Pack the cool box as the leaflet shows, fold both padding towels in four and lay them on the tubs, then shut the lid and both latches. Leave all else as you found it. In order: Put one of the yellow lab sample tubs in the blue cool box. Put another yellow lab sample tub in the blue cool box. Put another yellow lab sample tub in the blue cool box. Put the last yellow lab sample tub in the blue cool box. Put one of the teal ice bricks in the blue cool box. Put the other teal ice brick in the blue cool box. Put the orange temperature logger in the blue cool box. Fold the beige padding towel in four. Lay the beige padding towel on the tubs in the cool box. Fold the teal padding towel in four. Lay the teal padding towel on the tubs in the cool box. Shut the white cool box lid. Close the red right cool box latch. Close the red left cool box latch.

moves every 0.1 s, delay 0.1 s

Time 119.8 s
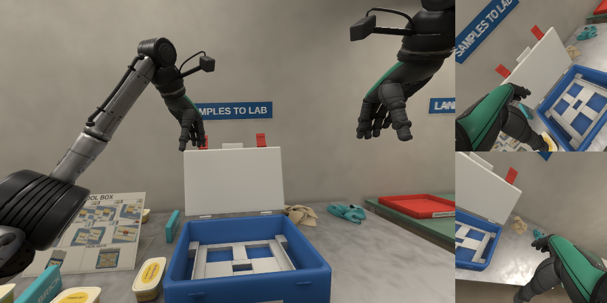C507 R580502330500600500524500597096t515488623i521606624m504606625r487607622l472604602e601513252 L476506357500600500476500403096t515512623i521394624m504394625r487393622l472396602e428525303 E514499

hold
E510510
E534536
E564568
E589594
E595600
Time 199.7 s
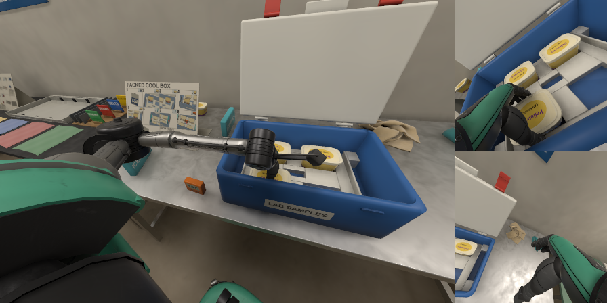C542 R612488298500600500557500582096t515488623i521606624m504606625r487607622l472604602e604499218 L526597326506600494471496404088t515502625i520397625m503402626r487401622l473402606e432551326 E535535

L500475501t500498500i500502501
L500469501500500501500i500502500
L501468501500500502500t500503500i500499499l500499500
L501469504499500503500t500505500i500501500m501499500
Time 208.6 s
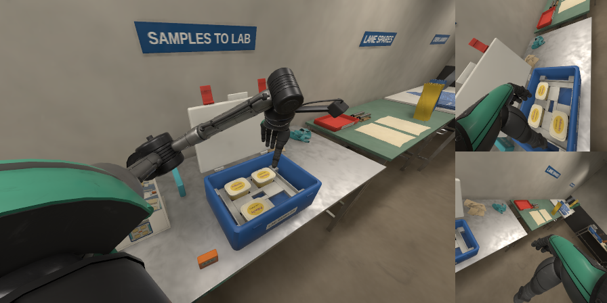C536 R621492309500600500557500582096t515488623i521606624m504606625r487607622l472604602e604500225 L536568343498600493471492404089t515506625i521402626m504401626r488400622l472402606e455559331 E535535

B497506491
B497506492
B498505493
B498504495
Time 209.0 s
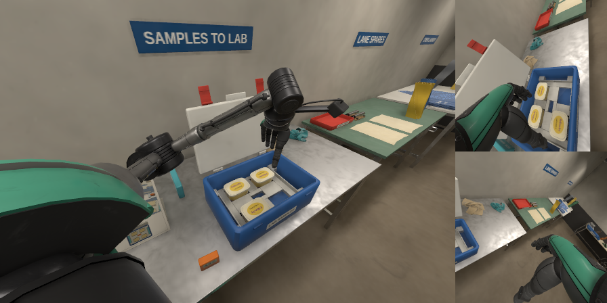C536 R621492309500600500557500582096t515488623i521606624m504606625r487607622l472604602e604500225 L536568343498600493471492404089t515506625i521402626m504401626r488400622l472402606e455559331 E535535

B499503496
B499502497
hold
hold
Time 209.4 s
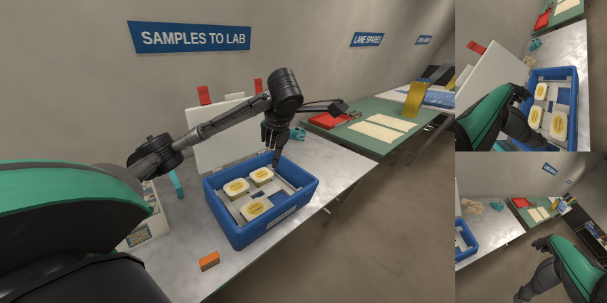C536 R621492309500600500557500582096t515488623i521606624m504606625r487607622l472604602e604500225 L536568343498600493471492404089t515506625i521402626m504401626r488400622l472402606e456559331 E535535

hold
hold
hold
hold
hold
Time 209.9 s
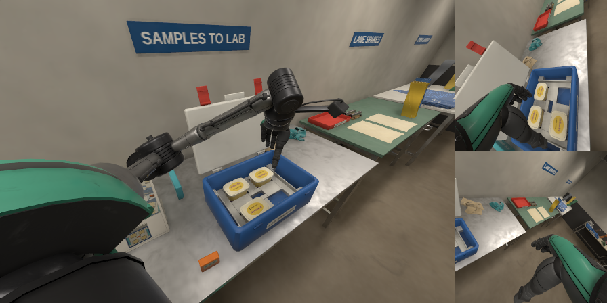C536 R621492309500600500557500582096t515488623i521606624m504606625r487607622l472604602e604500225 L536568343498600493471492404089t515506625i521402626m504401626r488400622l472402606e455559331 E535535

hold
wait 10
E504501
E524506
E554514
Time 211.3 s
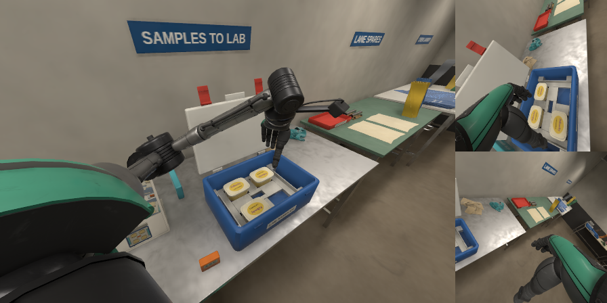C536 R621492308500600500558500582096t515488623i521606624m504606625r487607622l472604602e604500225 L537568343498600493471492405089t515506625i521402626m504401626r488400622l472402606e456559332 E535535

E583522
E596525
E586522
E556514
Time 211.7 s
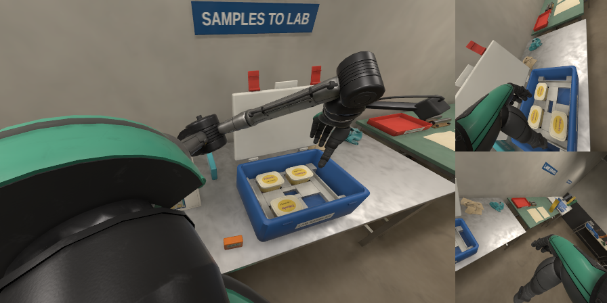C540 R640491267500600500580500559096t515488623i521606624m504606625r487607622l472604602e598498193 L571566327496600494442492419089t515506625i521402626m504401626r488400622l472402606e491558341 E554540

hold
hold
hold
hold
